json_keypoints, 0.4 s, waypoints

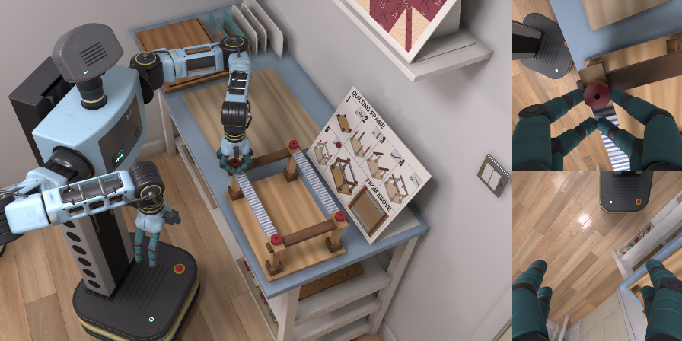R 360 -251 1137, 0 0 -100, 0 100 0, 112, tips 19 -66 131, 19 66 131, -19 66 131, -19 -66 131. L 400 133 1007, 0 0 -100, 89 46 0, 27, tips 20 22 130, 19 -22 131, -19 -6 126, -19 7 127. Base. Camera 832 -851 2259, -23 61 -76, 93 36 1
{"right": {"points": [360.4, -251.1, 1257.3, 360.2, -316.7, 1137.2, 360.1, -185.0, 1137.4], "thumb": [18.6, -65.9, 131.1], "index": [18.6, 65.7, 131.2], "middle": [-18.6, 65.7, 131.2], "ring": [-18.6, -65.7, 131.2]}, "left": {"points": [400.0, 133.8, 1126.6, 420.5, 144.3, 1006.5, 378.8, 122.4, 1006.7], "thumb": [20.0, 21.8, 130.3], "index": [18.6, -21.5, 130.9], "middle": [-18.6, -6.4, 126.5], "ring": [-18.6, 7.1, 126.8]}, "base": [0.0, 0.0, 0.000]}

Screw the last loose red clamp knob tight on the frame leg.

{"right": {"points": [360.5, -251.0, 1257.3, 360.2, -316.7, 1137.2, 360.1, -185.0, 1137.4]}, "left": {"points": [399.7, 133.6, 1195.9, 429.1, 148.5, 1075.8, 369.8, 117.9, 1076.0], "thumb": [18.5, 30.9, 131.2], "index": [18.6, -31.6, 130.9], "middle": [-18.6, -27.6, 130.6], "ring": [-18.6, 27.3, 130.9]}, "base": [-0.1, 0.2, 0.000]}
